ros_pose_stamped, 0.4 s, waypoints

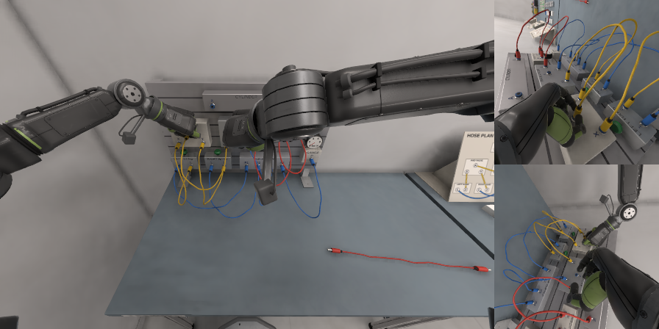R 443 -8 1213, 65 -30 -70, 34 94 -8, 13, tips 17 27 107, 17 67 108, 6 44 74, -10 40 66, -21 39 59. L 630 212 1135, 64 8 -76, 9 98 17, 3, tips 20 -33 106, 18 -57 108, 7 -45 63, -10 -43 56, -22 -42 51. Base. Head 0 40. Camera 107 2 1442, 76 0 -65, 0 -100 0
right_pose: {position: {x: 0.4426, y: -0.0078, z: 1.2135}, orientation: {x: 0.145, y: 0.911, z: -0.104, w: 0.371}}
right_gripper: {position: 0.0132}
right_thumb: {thumb_x: 0.0174, thumb_y: 0.0271, thumb_z: 0.1066}
right_index: {index_x: 0.0173, index_y: 0.0670, index_z: 0.1080}
right_middle: {middle_x: 0.0061, middle_y: 0.0438, middle_z: 0.0739}
right_ring: {ring_x: -0.0096, ring_y: 0.0404, ring_z: 0.0660}
right_little: {little_x: -0.0209, little_y: 0.0394, little_z: 0.0592}
left_pose: {position: {x: 0.6305, y: 0.2118, z: 1.1352}, orientation: {x: 0.070, y: 0.936, z: 0.067, w: 0.338}}
left_gripper: {position: 0.0028}
left_thumb: {thumb_x: 0.0201, thumb_y: -0.0333, thumb_z: 0.1064}
left_index: {index_x: 0.0185, index_y: -0.0570, index_z: 0.1077}
left_middle: {middle_x: 0.0065, middle_y: -0.0451, middle_z: 0.0628}
left_ring: {ring_x: -0.0101, ring_y: -0.0432, ring_z: 0.0562}
left_little: {little_x: -0.0223, little_y: -0.0420, little_z: 0.0510}
base: {forward: 0.0000, left: 0.0000, turn_left: 0.000}
head: {pan: -0.001, tilt: 0.700}

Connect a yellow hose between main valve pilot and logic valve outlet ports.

right_pose: {position: {x: 0.4424, y: -0.0082, z: 1.2136}, orientation: {x: 0.145, y: 0.911, z: -0.104, w: 0.371}}
right_gripper: {position: 0.0141}
right_thumb: {thumb_x: 0.0182, thumb_y: 0.0259, thumb_z: 0.1062}
right_index: {index_x: 0.0171, index_y: 0.0676, index_z: 0.1078}
right_middle: {middle_x: 0.0061, middle_y: 0.0440, middle_z: 0.0734}
right_ring: {ring_x: -0.0097, ring_y: 0.0403, ring_z: 0.0653}
right_little: {little_x: -0.0216, little_y: 0.0395, little_z: 0.0588}
left_pose: {position: {x: 0.6282, y: 0.2119, z: 1.1336}, orientation: {x: 0.068, y: 0.937, z: 0.065, w: 0.336}}
left_gripper: {position: 0.0000}
left_thumb: {thumb_x: 0.0204, thumb_y: -0.0513, thumb_z: 0.0961}
left_index: {index_x: 0.0224, index_y: -0.0404, index_z: 0.0967}
left_middle: {middle_x: 0.0065, middle_y: -0.0451, middle_z: 0.0637}
left_ring: {ring_x: -0.0103, ring_y: -0.0424, ring_z: 0.0567}
left_little: {little_x: -0.0216, little_y: -0.0411, little_z: 0.0510}
base: {forward: -0.0001, left: 0.0006, turn_left: 0.000}
